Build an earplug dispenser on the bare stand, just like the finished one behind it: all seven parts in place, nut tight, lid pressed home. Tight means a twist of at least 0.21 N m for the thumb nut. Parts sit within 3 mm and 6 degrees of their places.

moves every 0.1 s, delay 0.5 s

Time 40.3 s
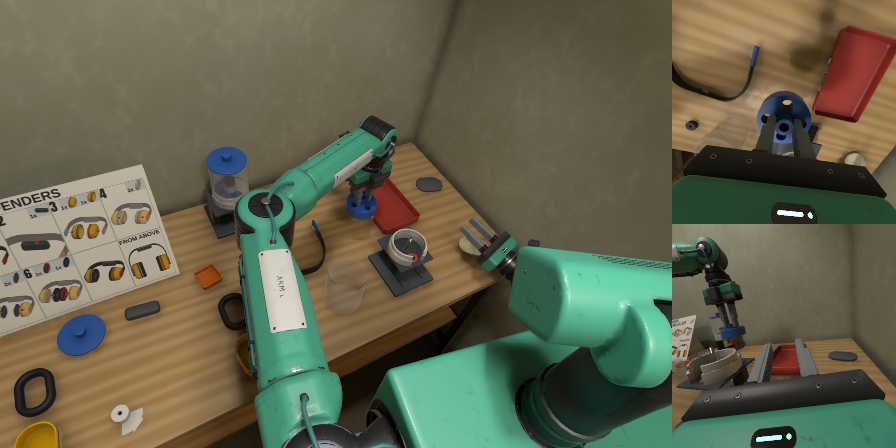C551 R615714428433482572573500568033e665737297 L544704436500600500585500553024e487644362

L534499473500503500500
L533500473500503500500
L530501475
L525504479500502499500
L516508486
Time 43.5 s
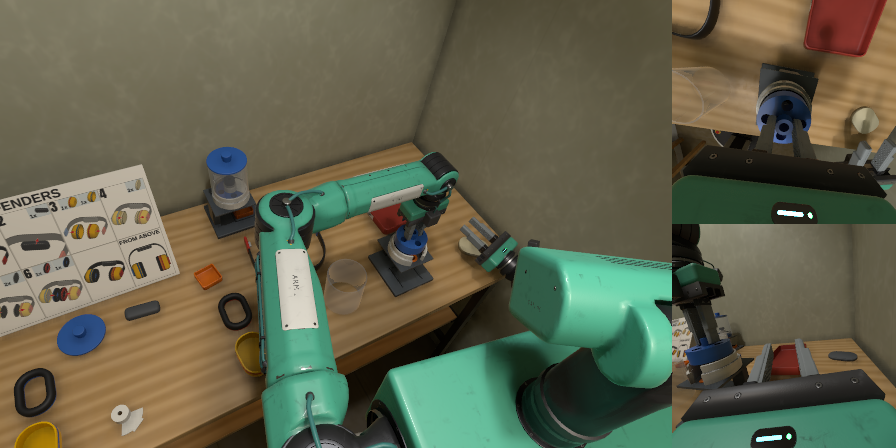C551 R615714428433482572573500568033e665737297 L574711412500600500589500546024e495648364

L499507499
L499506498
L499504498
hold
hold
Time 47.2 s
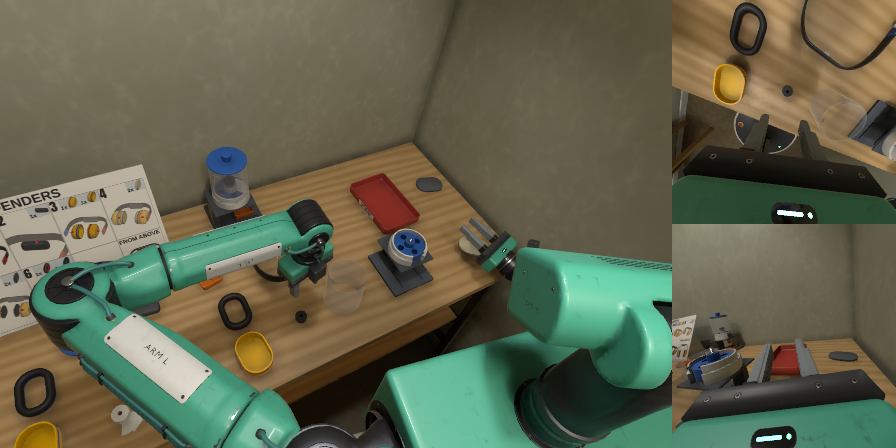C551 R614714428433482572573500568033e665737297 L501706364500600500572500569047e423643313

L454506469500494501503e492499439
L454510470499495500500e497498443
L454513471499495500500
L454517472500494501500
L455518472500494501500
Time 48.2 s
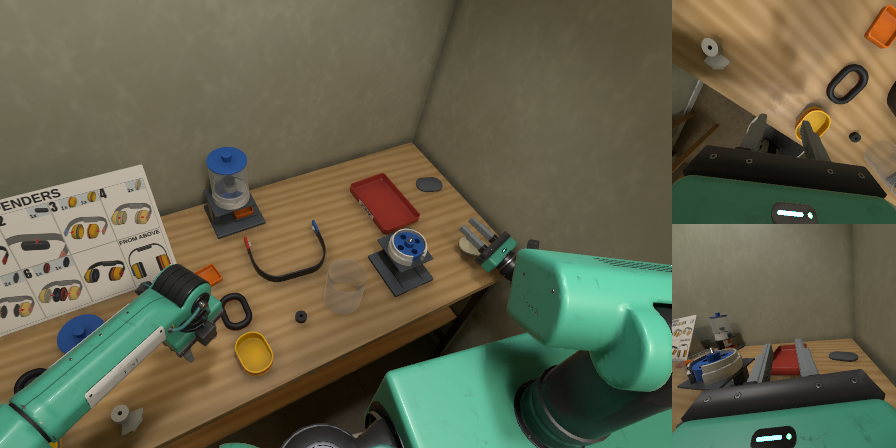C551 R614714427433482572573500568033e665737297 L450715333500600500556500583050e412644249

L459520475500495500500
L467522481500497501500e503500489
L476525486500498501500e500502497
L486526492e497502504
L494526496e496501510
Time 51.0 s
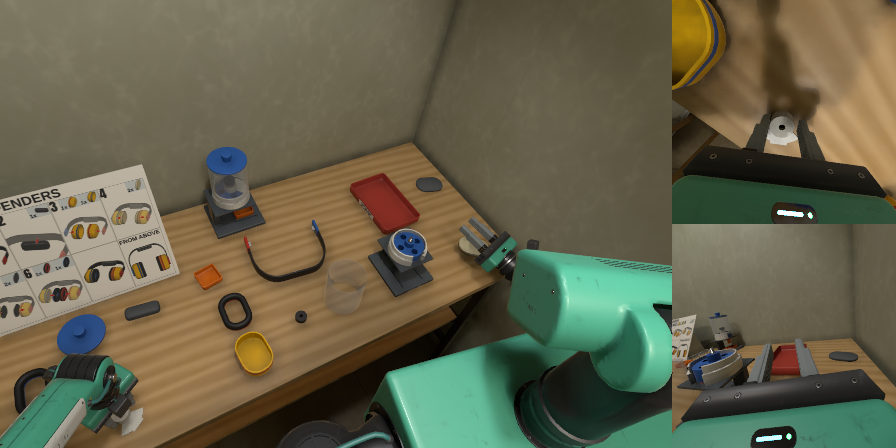C551 R614714427433482572573500568033e665737297 L414748313500600500545500589040e416643234

hold
L501499500500500501495
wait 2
L501494499
L502488499
L503478501
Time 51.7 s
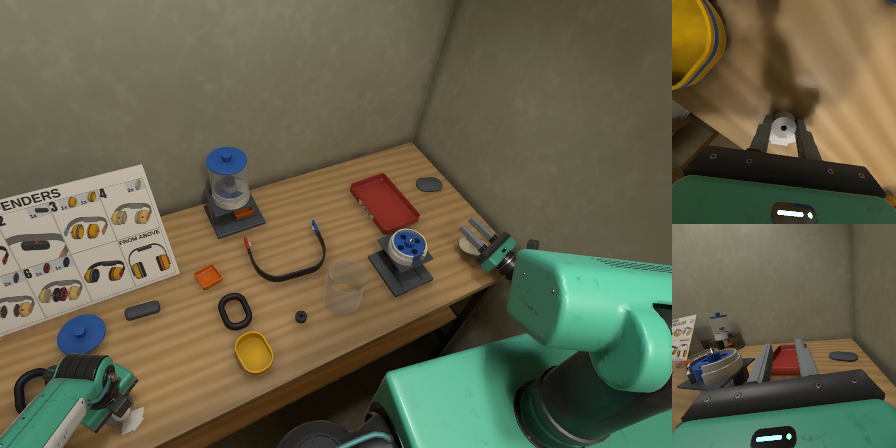C551 R614714427433482572573500568033e665737297 L414748313500600500545500589034e416643234

L506469503
L512461507
L518457511e502501493
L523457515e499503499
L527461517500501499500
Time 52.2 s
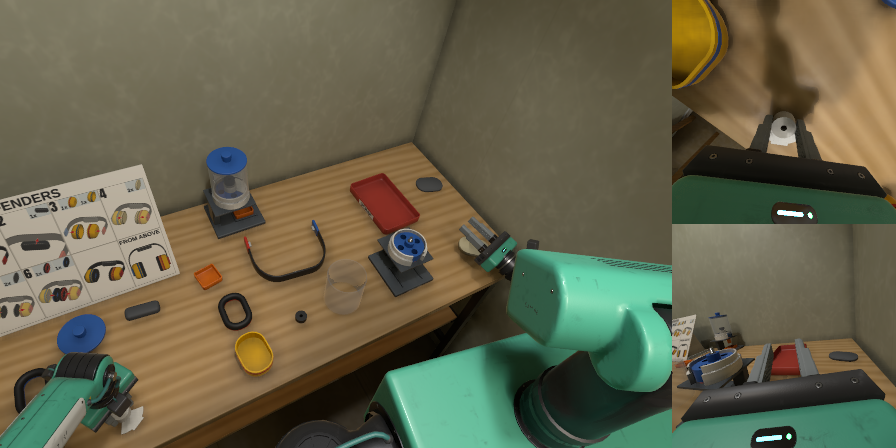C551 R614714427433482572573500568033e665737297 L414745312500600499545501589033e417643232

L533469521500503499500
L539479524500505500500
L544487527500506500500
L546491528500507500500
L547493528500508500500e489502547
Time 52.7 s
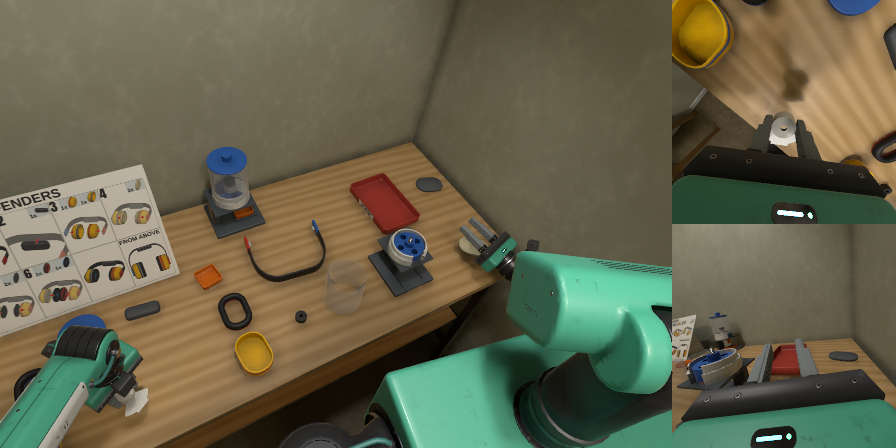C551 R614713427433482572573500568033e665737297 L423724318500600500545500589033e417643230

L547492529500508500500e490500551
L547492530500507500500e493500554
L547493530500507499500e496501555
L547494529500508499500e500501557
L546494529501508500500e504501558
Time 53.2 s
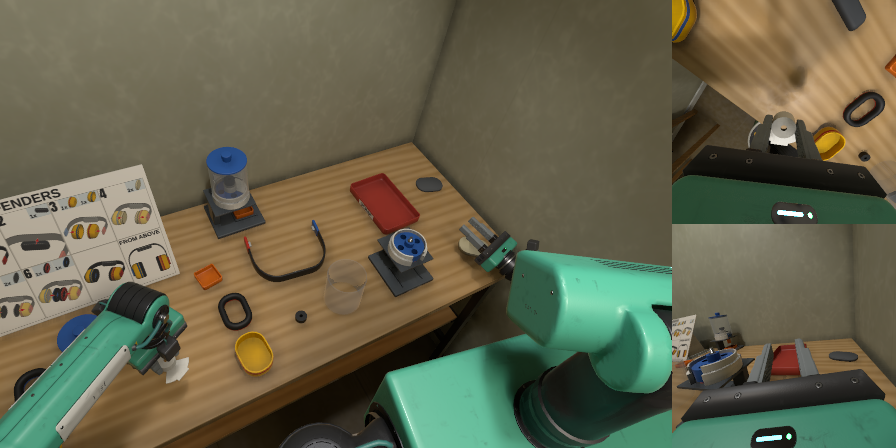C551 R614714428433482572573500568033e665737297 L444715332500600500554501584033e412644248

L546493529501507500500e508501559
L547493530500507500500e512501561
L547493530500507500500e517498562
L547493530500507500500
L546493529501508499500
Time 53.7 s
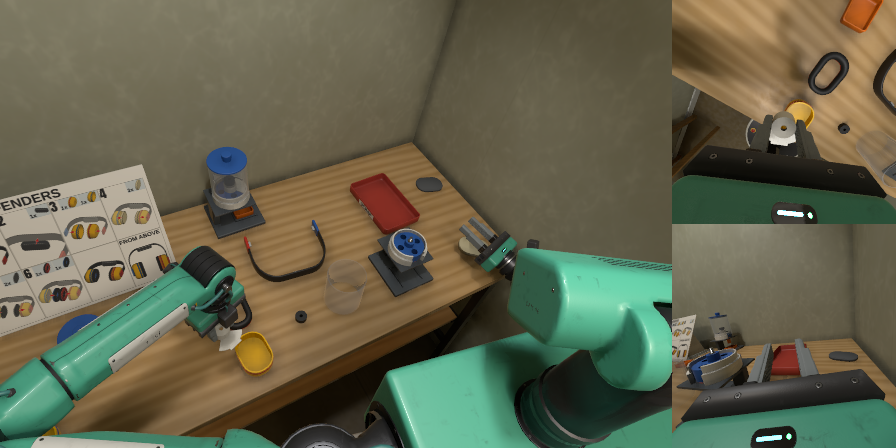C551 R614714428433482572573500568033e665737297 L469712347500600499565501576033e412645279

L546492529501508499500
L545493528501507500500
L545494528500506500500
L545496529500506500500
L546498528501505500500e538499543
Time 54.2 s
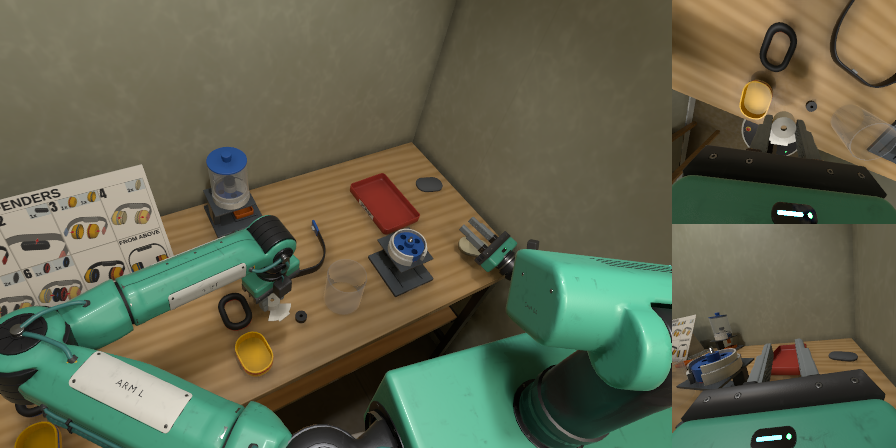C551 R614714428433482572573500568033e666737297 L494709363499600499575501566033e422644311

L547499527501504499500e540499540
L547499528501503499500
L546499528501503500500
L546498528501504500500
L546499528500504500500
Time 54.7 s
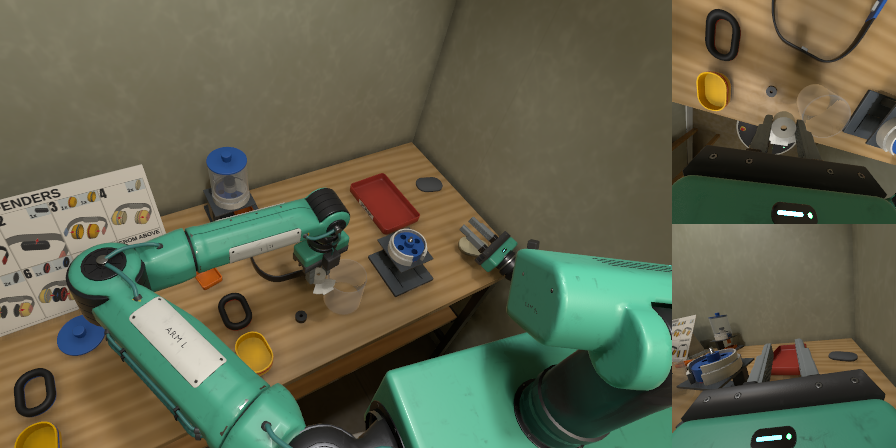C551 R614714428433482572573500568033e665737297 L519706379499600499582501557033e440644336

L546499528500503499500
L547499528501503499500
L546499528501503500500
L542501526501503500500
L536504522
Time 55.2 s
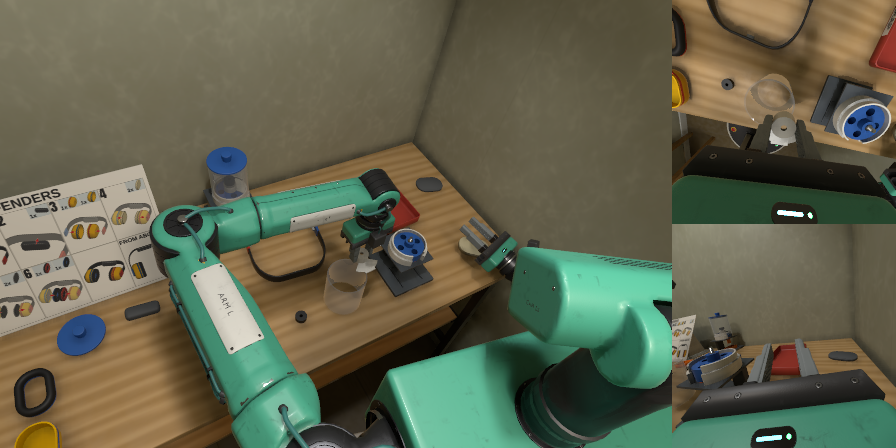C551 R614714428433482572573500568033e665737297 L544706394500600499586501551033e464645353

L525507515501502499500
L515509509
L506508504
L501506500
hold
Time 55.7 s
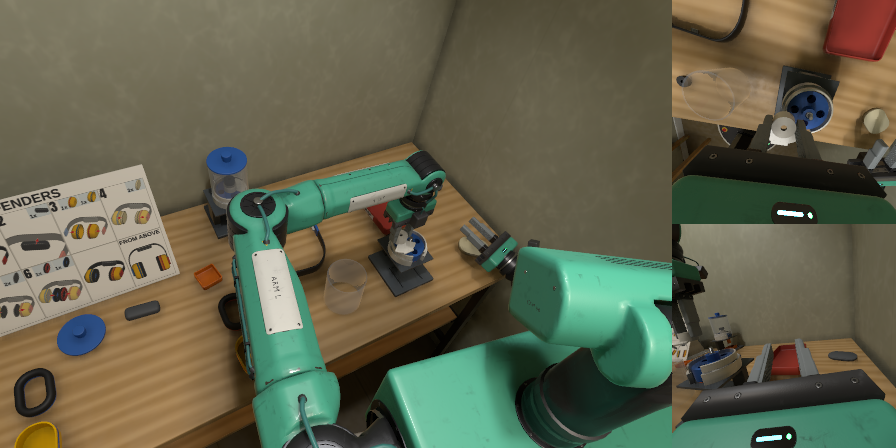C551 R615714428433482572573500568033e665737297 L569707409499600499589501546033e491646363

hold
L499499499
hold
hold
hold
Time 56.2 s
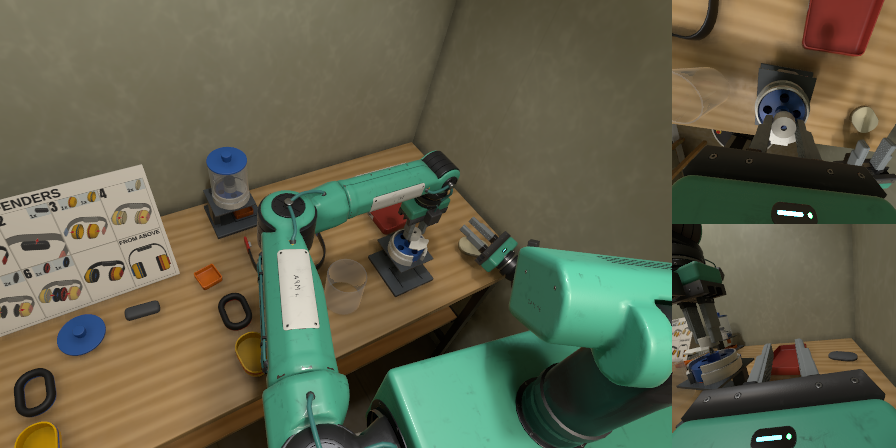C551 R614714428433482572573500568033e665737297 L575711412500600500589500545033e496648364

L499499498
L498499497
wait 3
L499500499500499500500
L498501499
L498503499500499500500
L498503499501498500500
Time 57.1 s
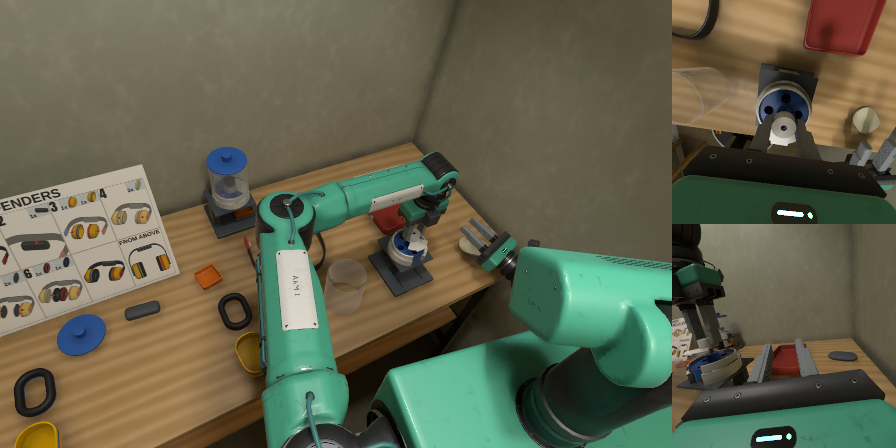C551 R615714428433482572573500568033e665737297 L574711412500600500589500545033e495648364

L499503499
L499503499500500500500
L500503499
hold
hold
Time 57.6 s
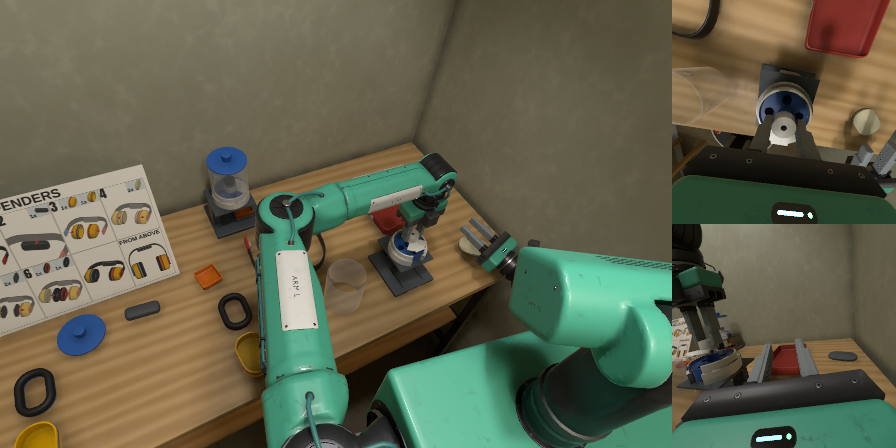C551 R615714428433482572573500568033e665737297 L574712412500600500588500547033e495649363

L499499499
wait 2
L499500499
L499501499
L499502499
L500502499
L500503499
